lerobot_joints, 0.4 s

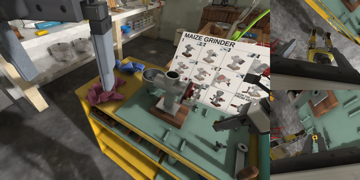R joints 104 74 -114 122 -70 53 -9, 376 -198 133, 10 54 -84, 74 -60 -30, 15. L joints 114 38 -61 123 -47 113 -82, 245 134 369, 0 0 -100, 0 -100 0, 110. Torso joints 431. Base. Camera 122 15 471, 73 13 -67, 18 -98 0
{"right_j1.pos": 104.1, "right_j2.pos": 74.1, "right_j3.pos": -113.7, "right_j4.pos": 121.7, "right_j5.pos": -70.3, "right_j6.pos": 52.6, "right_j7.pos": -8.9, "right_grip.pos": 13, "left_j1.pos": 114.0, "left_j2.pos": 38.4, "left_j3.pos": -60.7, "left_j4.pos": 122.5, "left_j5.pos": -47.1, "left_j6.pos": 113.0, "left_j7.pos": -81.6, "left_grip.pos": 100, "t1.pos": 431.1, "forward.pos": 0.0, "left.pos": 0.0, "turn_left.pos": 0.0}

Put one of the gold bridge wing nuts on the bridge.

{"right_j1.pos": 87.7, "right_j2.pos": 74.5, "right_j3.pos": -104.5, "right_j4.pos": 102.9, "right_j5.pos": -23.4, "right_j6.pos": 42.6, "right_j7.pos": -39.0, "right_grip.pos": 0, "left_j1.pos": 114.1, "left_j2.pos": 38.3, "left_j3.pos": -60.7, "left_j4.pos": 122.4, "left_j5.pos": -47.0, "left_j6.pos": 113.1, "left_j7.pos": -81.6, "left_grip.pos": 100, "t1.pos": 429.7, "forward.pos": 0.0, "left.pos": 0.0, "turn_left.pos": 0.0}
